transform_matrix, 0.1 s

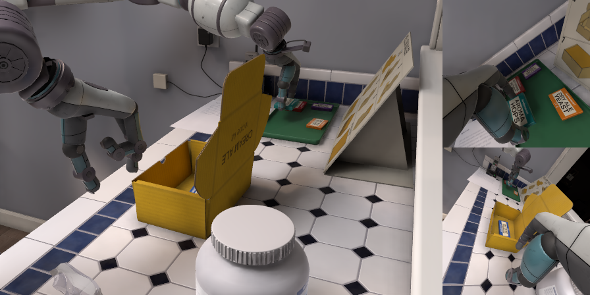R 738 -103 165, 3 8 -100, 33 94 8, 31, tips 21 22 154, 22 93 154, 9 54 93. L 782 644 67, 0 1 -100, 1 -100 -1, 48, tips 21 -11 153, 21 -103 155, 9 -56 78. Base. Camera 1149 -580 474, -39 82 -41, 90 43 0
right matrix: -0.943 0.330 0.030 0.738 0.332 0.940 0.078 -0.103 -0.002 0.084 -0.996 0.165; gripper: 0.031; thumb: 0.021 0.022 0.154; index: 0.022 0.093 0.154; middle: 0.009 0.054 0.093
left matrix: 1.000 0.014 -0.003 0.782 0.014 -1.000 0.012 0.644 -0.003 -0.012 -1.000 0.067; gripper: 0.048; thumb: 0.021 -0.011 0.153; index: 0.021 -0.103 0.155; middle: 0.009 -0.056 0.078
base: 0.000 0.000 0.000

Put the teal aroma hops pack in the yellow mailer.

right matrix: -0.943 0.330 0.031 0.737 0.331 0.940 0.079 -0.104 -0.003 0.085 -0.996 0.166; index: 0.021 0.093 0.154
left matrix: 0.996 -0.090 0.001 0.781 -0.090 -0.996 0.004 0.594 0.001 -0.004 -1.000 0.110; gripper: 0.033; thumb: 0.022 -0.027 0.152; index: 0.022 -0.089 0.154
